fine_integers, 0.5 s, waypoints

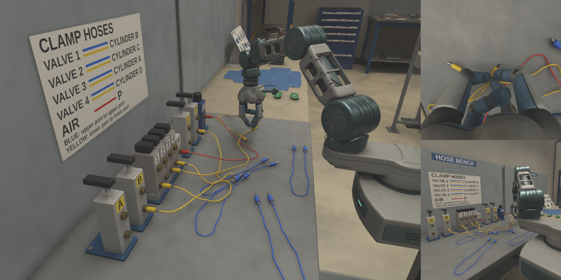R 531 -347 74, -6 6 -100, 69 72 0, 3, tips 0 -12 157, 20 0 158, 0 10 158, 23 0 99. Base. Camera 407 831 606, 22 -86 -46, -97 -24 -1
53087,-34664,7364,-11393,-28427,-464,303,0,-1226,15675,2043,0,15782,0,976,15819,2341,0,9873,0,0,0

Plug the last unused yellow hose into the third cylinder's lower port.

54460,-31750,12923,-16977,-26781,-1203,0,0,-472,15268,1798,0,15706,0,-20,15303,2341,0,9900,2,0,2
